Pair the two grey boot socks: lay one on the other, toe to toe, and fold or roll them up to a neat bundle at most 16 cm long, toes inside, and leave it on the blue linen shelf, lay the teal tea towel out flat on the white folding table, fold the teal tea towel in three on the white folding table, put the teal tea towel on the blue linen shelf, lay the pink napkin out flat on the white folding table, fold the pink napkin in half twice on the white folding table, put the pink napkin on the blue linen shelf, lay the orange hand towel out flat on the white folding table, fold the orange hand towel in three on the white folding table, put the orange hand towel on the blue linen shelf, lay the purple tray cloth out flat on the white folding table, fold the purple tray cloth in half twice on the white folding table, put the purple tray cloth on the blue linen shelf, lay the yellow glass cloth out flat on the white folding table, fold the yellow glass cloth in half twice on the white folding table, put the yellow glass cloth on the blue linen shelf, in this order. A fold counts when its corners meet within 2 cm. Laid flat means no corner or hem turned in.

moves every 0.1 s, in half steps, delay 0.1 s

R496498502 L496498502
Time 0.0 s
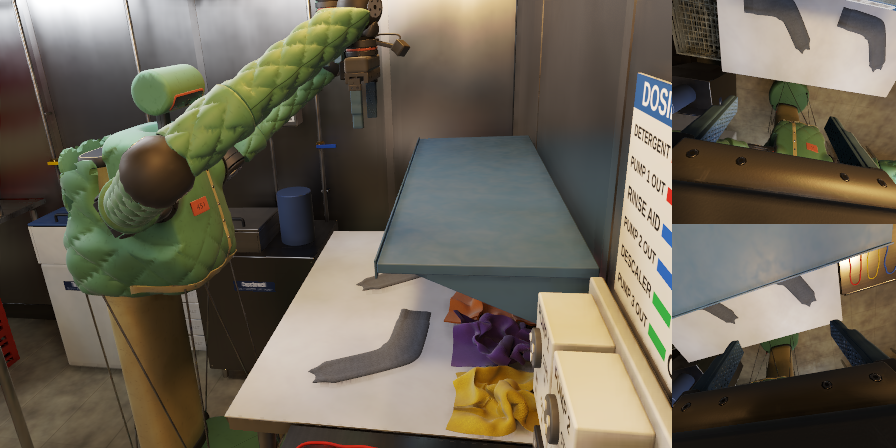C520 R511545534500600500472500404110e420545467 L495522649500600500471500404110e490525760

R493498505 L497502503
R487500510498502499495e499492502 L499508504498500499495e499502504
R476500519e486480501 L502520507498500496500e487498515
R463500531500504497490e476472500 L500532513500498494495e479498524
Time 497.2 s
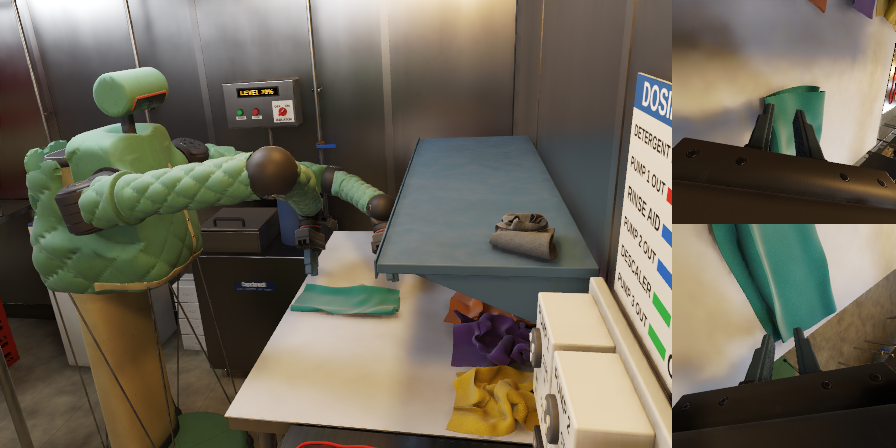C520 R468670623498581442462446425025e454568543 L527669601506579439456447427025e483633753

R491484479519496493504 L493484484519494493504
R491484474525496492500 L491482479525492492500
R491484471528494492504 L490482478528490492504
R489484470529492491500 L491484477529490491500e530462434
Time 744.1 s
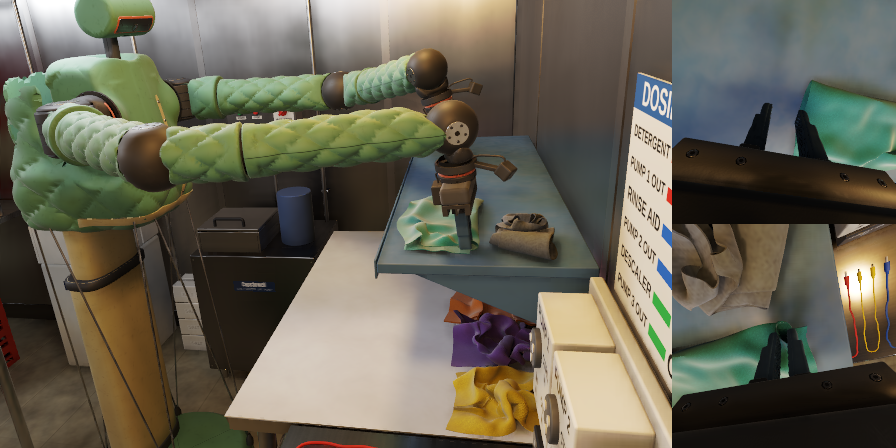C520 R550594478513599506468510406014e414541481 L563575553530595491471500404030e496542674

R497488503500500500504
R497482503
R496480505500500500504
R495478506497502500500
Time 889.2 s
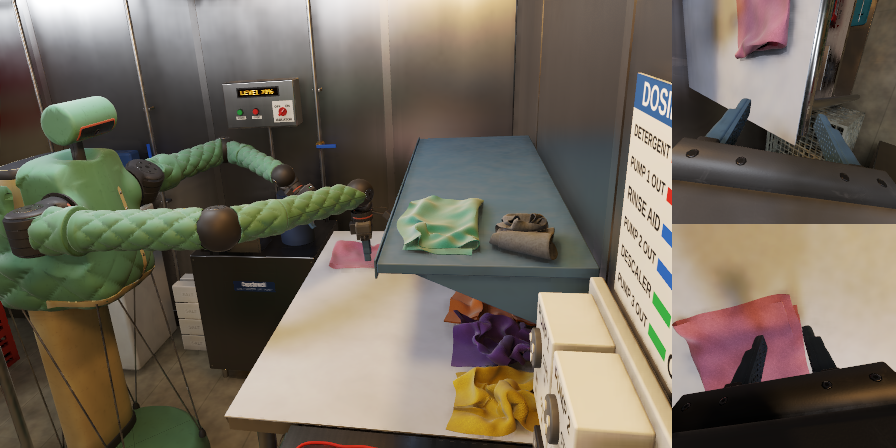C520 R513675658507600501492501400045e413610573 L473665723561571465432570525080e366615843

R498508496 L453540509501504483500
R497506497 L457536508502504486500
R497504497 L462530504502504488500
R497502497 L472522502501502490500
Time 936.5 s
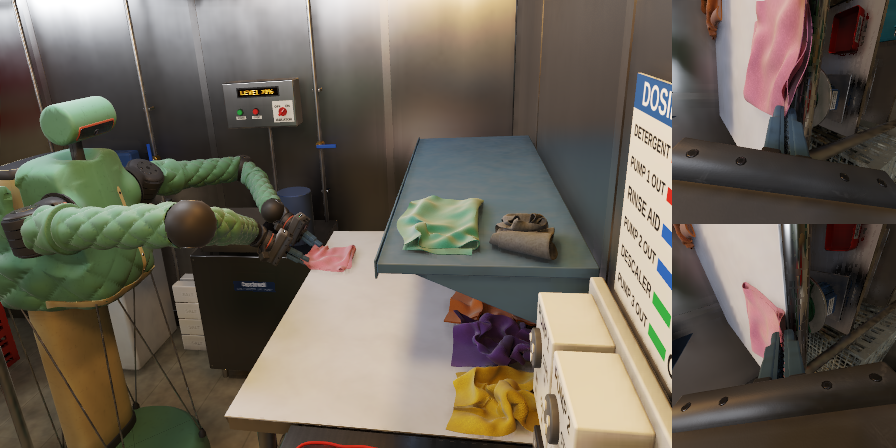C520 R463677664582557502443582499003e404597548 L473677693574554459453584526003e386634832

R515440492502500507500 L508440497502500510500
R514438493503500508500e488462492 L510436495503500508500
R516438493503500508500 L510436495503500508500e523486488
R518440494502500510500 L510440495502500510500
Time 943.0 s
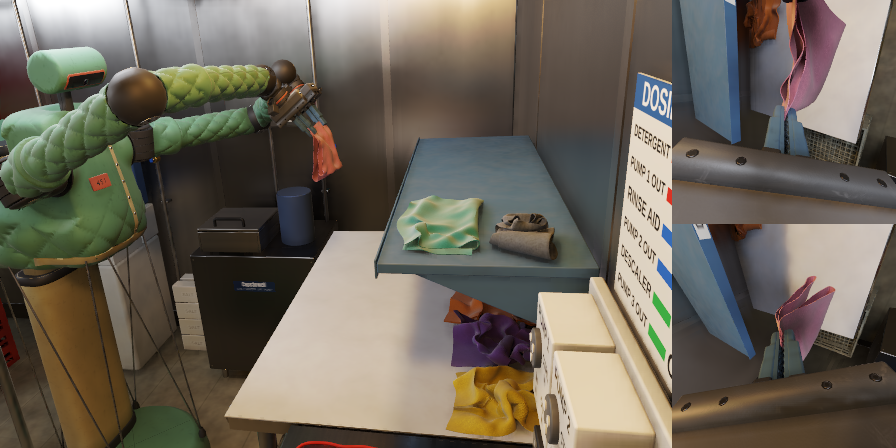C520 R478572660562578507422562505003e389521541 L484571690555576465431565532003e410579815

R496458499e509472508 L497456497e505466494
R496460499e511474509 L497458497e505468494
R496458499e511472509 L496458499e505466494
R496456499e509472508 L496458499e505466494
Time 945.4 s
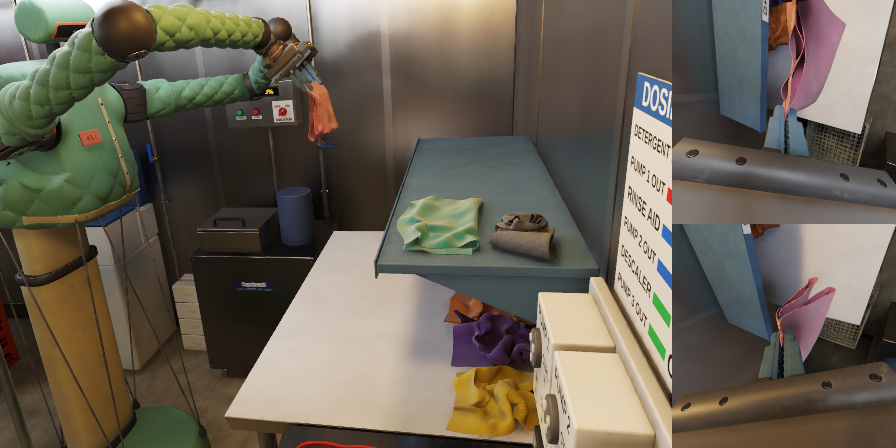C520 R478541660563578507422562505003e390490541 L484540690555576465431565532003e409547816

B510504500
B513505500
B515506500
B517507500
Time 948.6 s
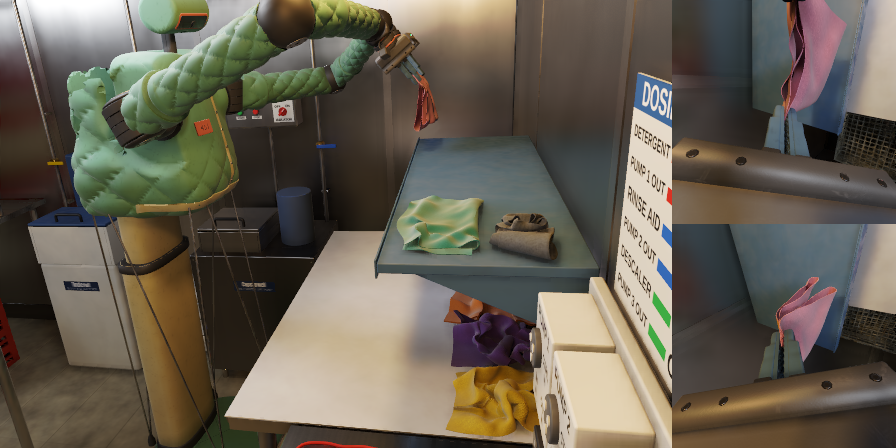C520 R558541667562578507422562505003e469490548 L565540697555576465431565532003e489547823

hold
hold
hold
hold
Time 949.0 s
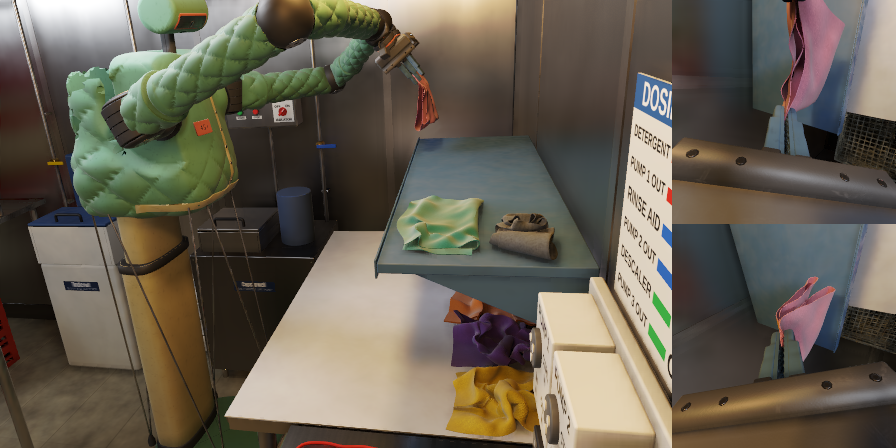C520 R558541666562578507422562505003e470490548 L564540697555576465431565532003e490547823

hold
hold
hold
hold
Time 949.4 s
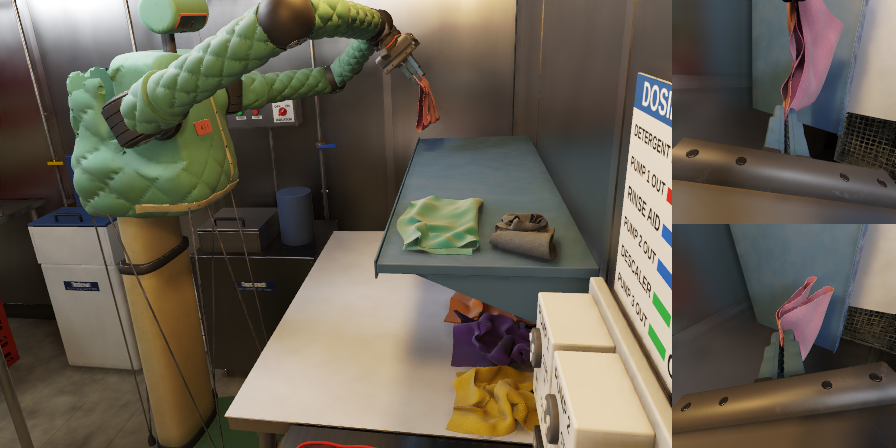C520 R558541667562578507422562505003e470490548 L565540697555576465431565532003e489547823

R505496497 L504498495
R520500496 L518500494
R538504493 L536500491
R555506491 L553500490
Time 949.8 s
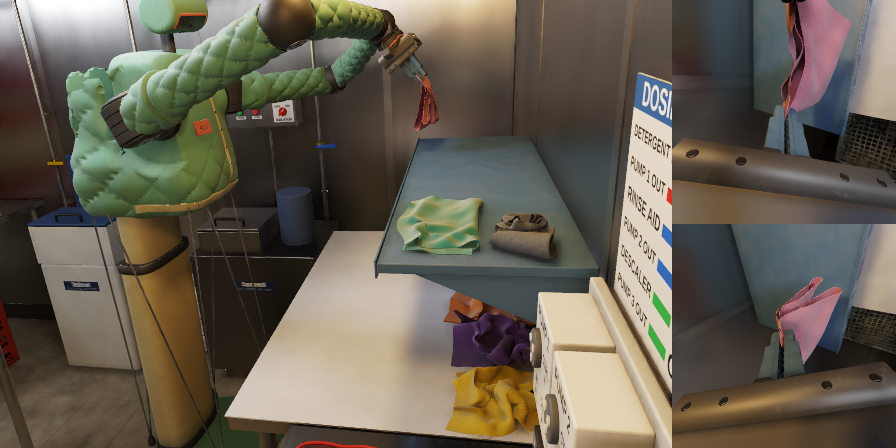C520 R561541666562578507422562505003e470491548 L568540696555576465431565532003e490547822

R570504492 L569500490
R583502492 L578500488
R586502489 L584502488
R588502489e535532545 L590504487e540508453
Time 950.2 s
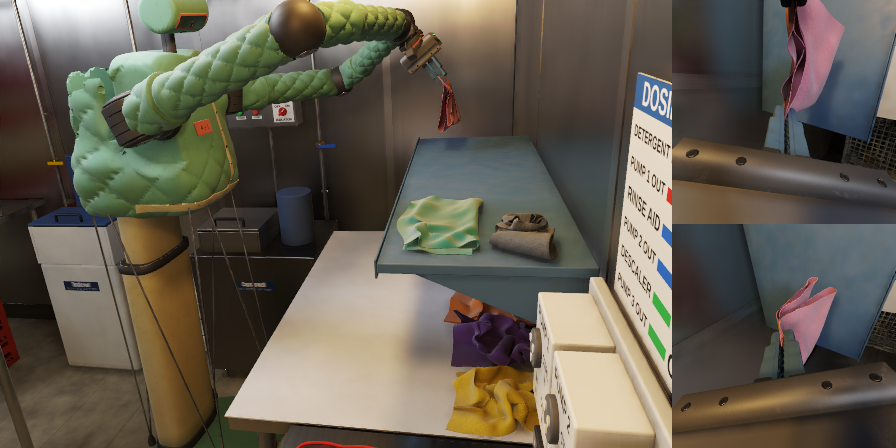C520 R579543665562578507421562505003e475495553 L584541694554576465431565532003e496549816

R585498486 L588504489
R584498485 L584502490
R574500487 L574504490
R569500490 L570504489
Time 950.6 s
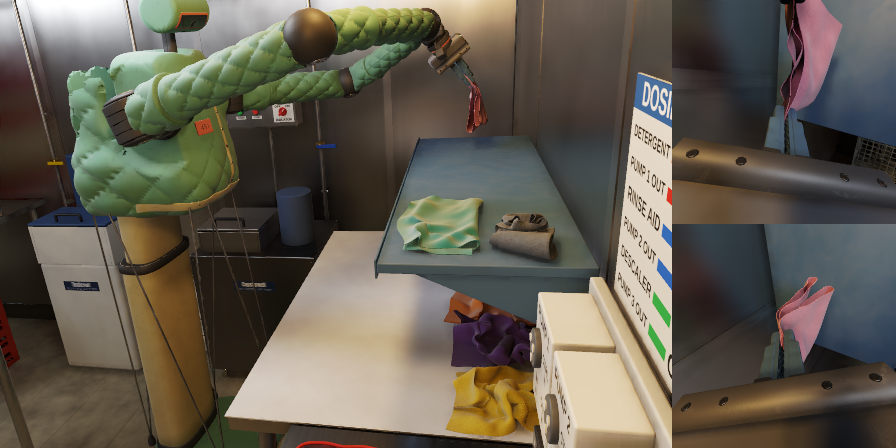C520 R598544662562578507421562505003e480500560 L604543692555576465431565532003e504550807

R559502490 L559508490
R557506488 L556510490
R556508487500500500500 L555510491500500500500
R557510488502500501500 L557510488502500501500e533504446
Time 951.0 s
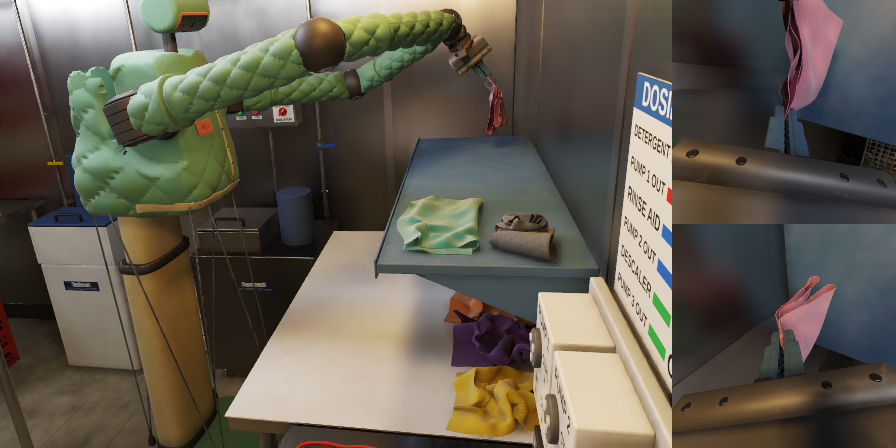C520 R612546660562578507421562505003e484505567 L618546691555576465431565532003e509551799

R553512490502500501500 L556512487502498501500
R549512489500500503500 L551510486500498503500
R542512488500500503500 L543512487502500504500
R535516490503500503500 L535512490
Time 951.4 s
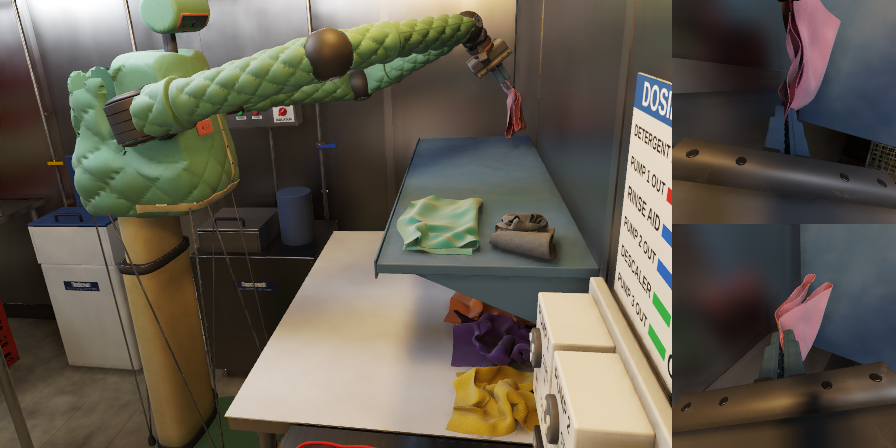C520 R625549658560580508420560505003e488510576 L631550688553578465429563532003e515551790

R526514491502500501500 L525512492502500501500
R516512493 L518512494
R504514495 L505512497
R491516498 L493514499
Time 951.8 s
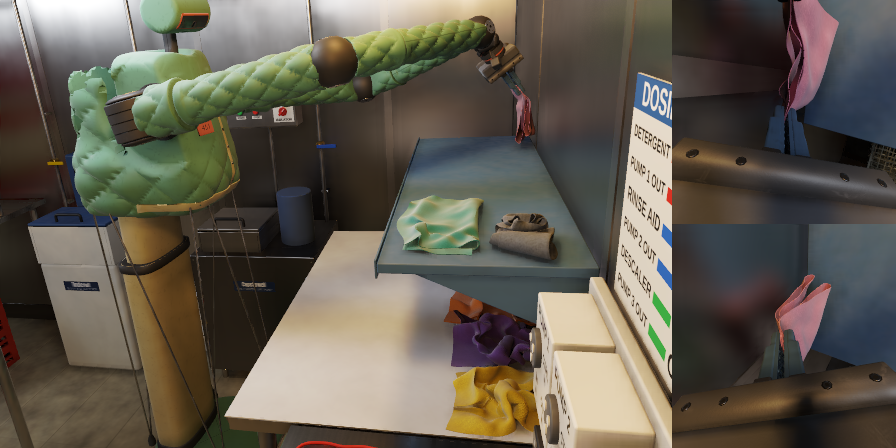C520 R631554657559580509419559505003e491515581 L637554687551579466428561533003e517552785

R477516502 L477514502
R465516504500500497500 L468514504500500497500e494514510
R459518505498500496500e503514497 L459516507498500496500
R456520505 L458518509498500496500
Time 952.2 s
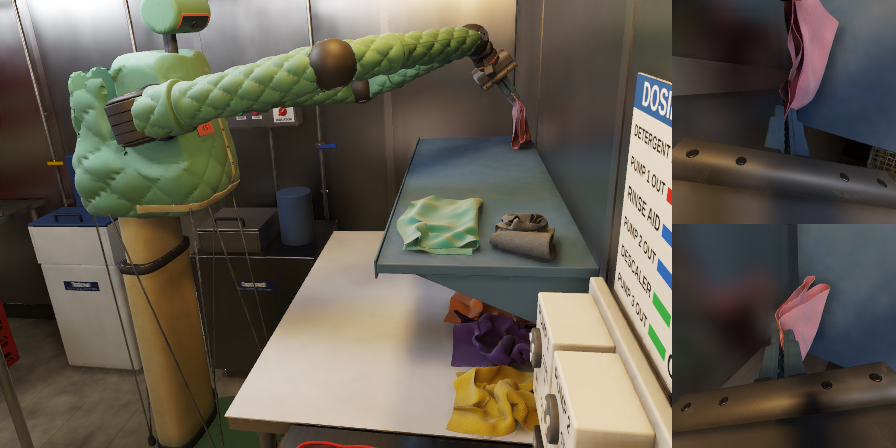C520 R626559658560579508420560505003e490516577 L632558688553578466429563533003e515554789

R457520508500500497500 L458522509498500496500
R458528506500500497500 L459528507
R459530507500500497500 L459532507500500497500
R458532509500500497500 L458532503498502496500
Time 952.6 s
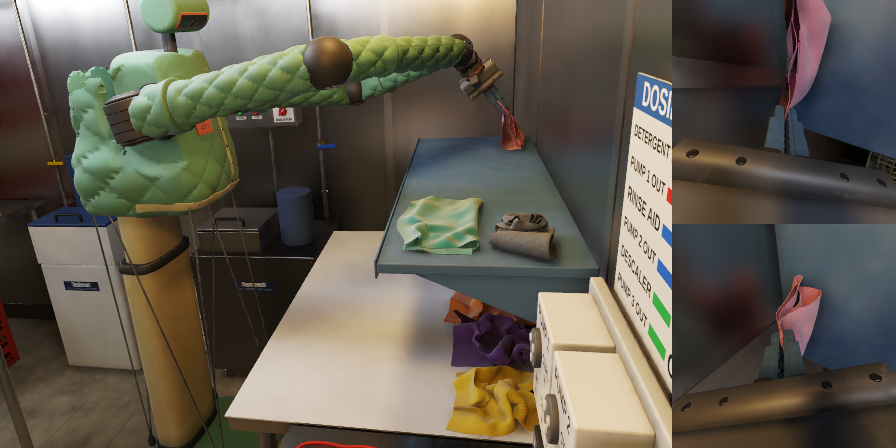C520 R618564659563578508422562505003e488515570 L624564690555576465431565532003e510557797

R457534508498500496500 L458534506498500496500
R457534508498500496500 L458532506
R459536507500500497500 L459534505500500497500
R462536504500500497500 L463534503498502496500
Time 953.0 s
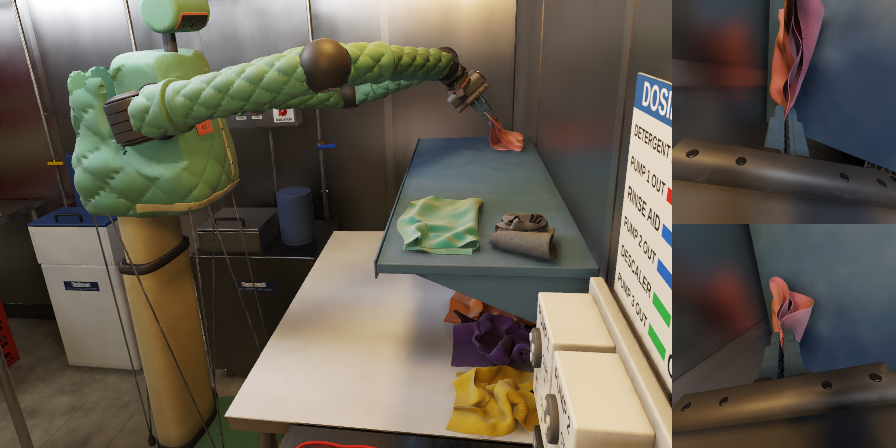C520 R609572662565576507424565504003e486516565 L616572692558574464433567531003e504560805

R463534503 L466536506498500496500
R464534506498500499500 L468536504
R464536509498500499500 L466536506
R464536509500500497500e508522509 L466534506500500497500
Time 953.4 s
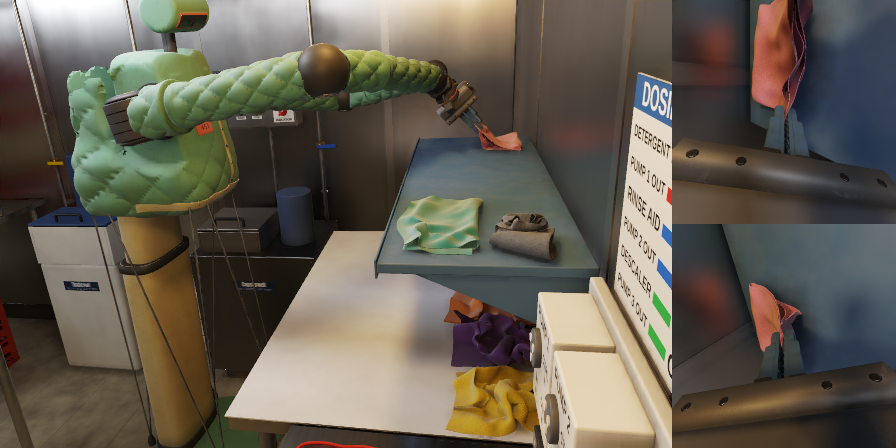C520 R602581663566575506425566504003e486518562 L609581693559572464435569531003e499564810

R468530507 L468530504
R473522504 L472522502
R477520502 L476518503
R483518501 L480516502
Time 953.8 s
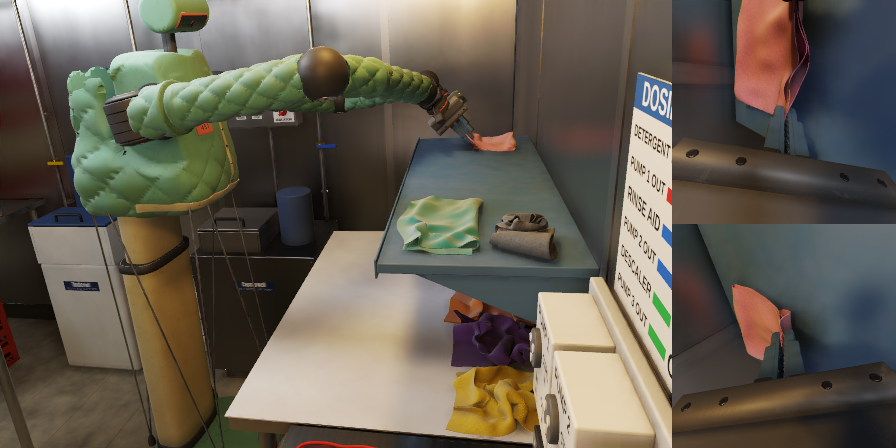C520 R596587665567574506426567504003e485520560 L603587695560571464436570530003e495566815

R487512500 L485512503
R490506499 L489508501
R493502499
hold
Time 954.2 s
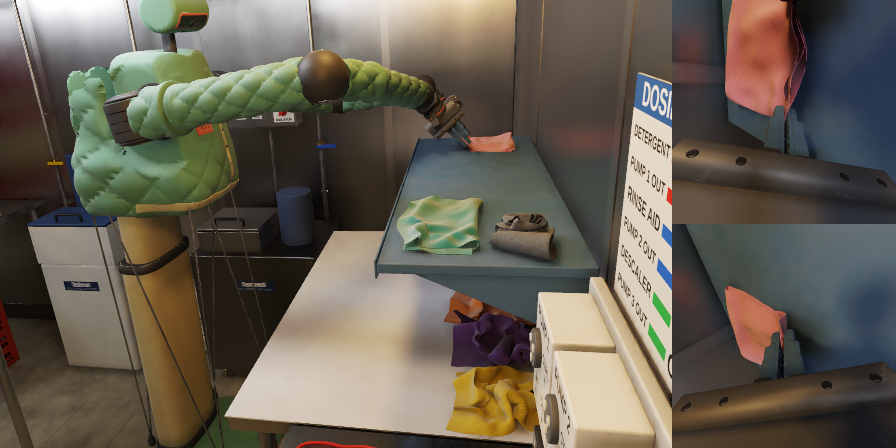C520 R594590665567574506426567504003e485522560 L601590695560571464436570530003e493567817

L496496499
hold
hold
R497500497 L497500497
R497502497498500499515 L497502497500500500515
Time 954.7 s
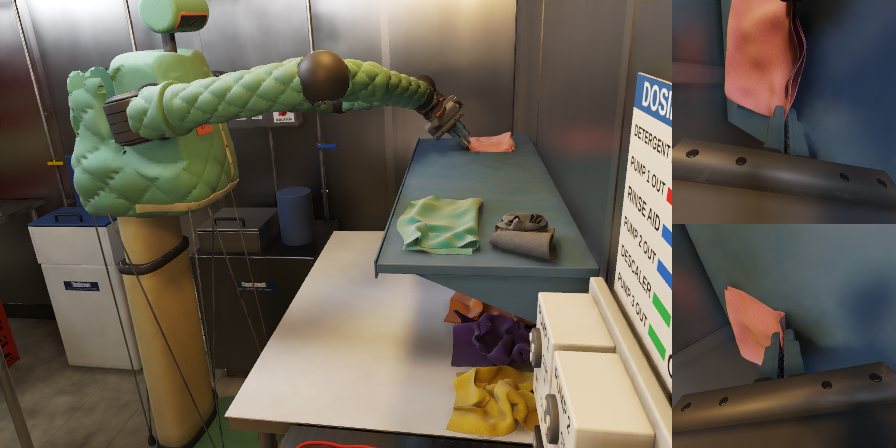C520 R594590665567574506426567504004e485522559 L600590695560571464436570530003e493567817

R498500496498500499505 L497498497500500500506
R500494497500500500507 L500494497500500500517
R503488497 L502490494
R504486498500500500519 L505488494500500500512
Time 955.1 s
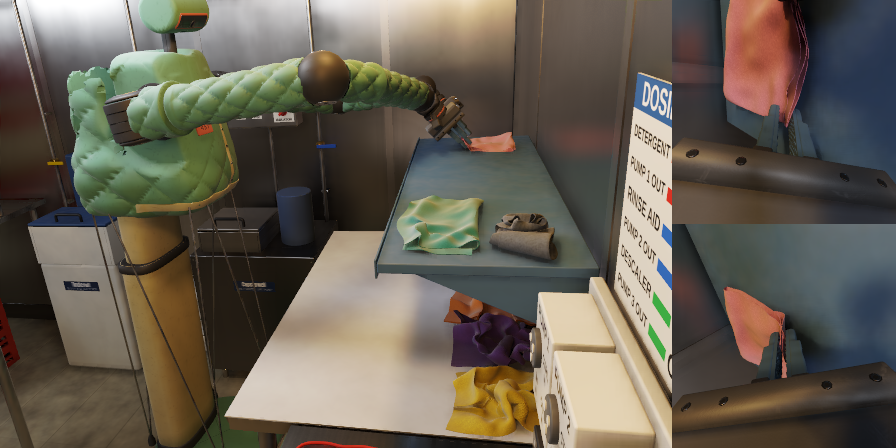C520 R595590665568573506427568503013e486522560 L601591695560571464435570530020e493567816

R504488498 L504488495
R501490498 L501490498
R493492499 L494492500
R483494496 L483494504
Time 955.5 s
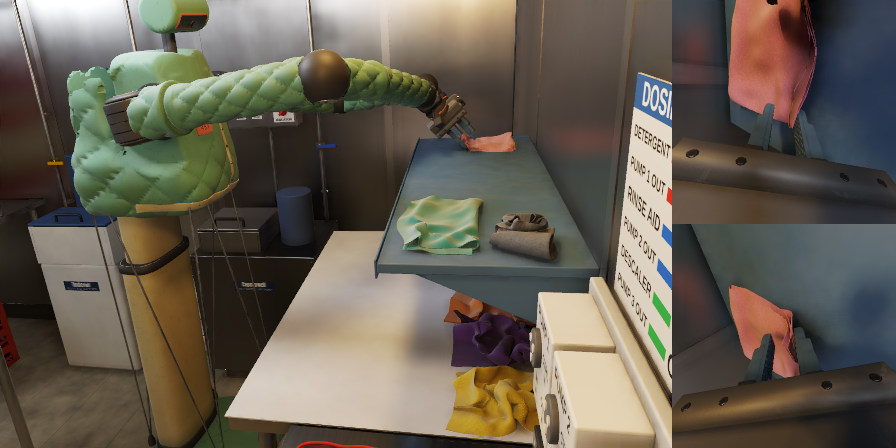C520 R596589665568573506426568503026e486521560 L602589695560571463435570530025e494567815

R473496495 L472496511
R463496497 L467496514
R463496500 L467494511
R466496500500500500503 L470494511500500500504
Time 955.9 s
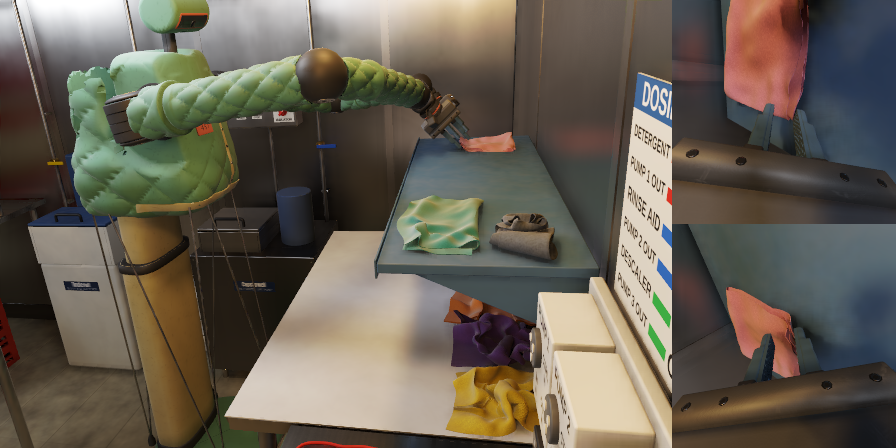C520 R590589664568573506427568503026e484520558 L597589697560571464435570530025e491566819

R474494499 L477490509
R479486497499500502510e502496507 L482484509500502500511e499492504
R481476497 L484474507
R480466499500500500507 L484466507500500500506
